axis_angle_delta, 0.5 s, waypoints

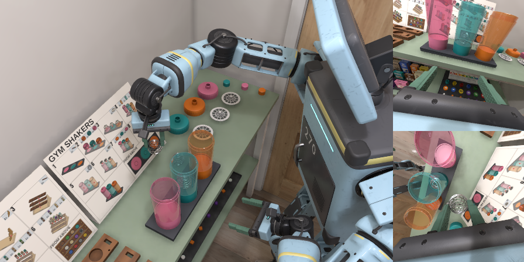R 558 -142 251, 0 0 -100, 100 0 0, 41. L 299 31 60, 78 -54 -31, -57 -82 0, 96. Base. Camera 500 602 1106, -7 -67 -74, -99 11 0

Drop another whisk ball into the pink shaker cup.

right position: -1.6 12.7 1.0; rotation: -0.04 -0.05 1.00 2.9; gripper: 3.9
left position: 0.0 0.0 0.1
base: 0.0 0.0 0.0
